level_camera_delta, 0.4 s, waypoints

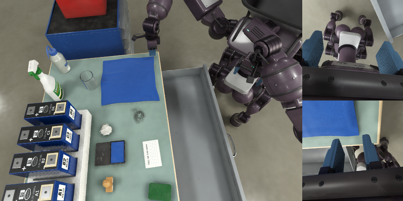R -34 854 820, 1 99 -10, -9 10 99, 34. L 395 693 501, 0 100 0, -76 0 65, 94. Camera 1763, -4 87 49, 100 5 0

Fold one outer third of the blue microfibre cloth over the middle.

R490535495500497500500
